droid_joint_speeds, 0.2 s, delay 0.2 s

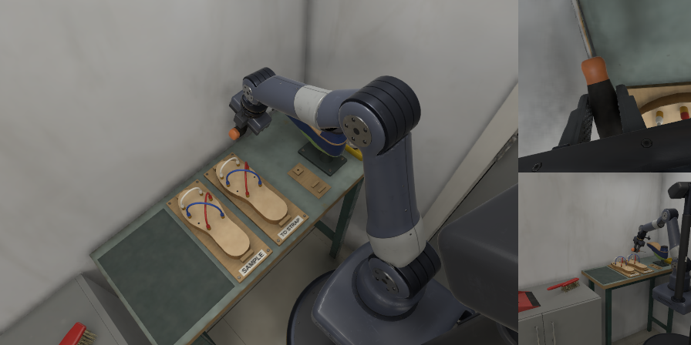R joints 6 30 81 4 47 82, 602 -44 108, 38 2 -93, -93 1 -38, 29. Torso joints 427. Base. Camera 56 363 884, 43 -35 -83, -70 -71 -7

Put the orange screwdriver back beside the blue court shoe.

[-0.03, 0.17, 0.10, -0.76, -0.27, 0.66, 1.00, 0.000, 0.000, 0.000, 0.00]
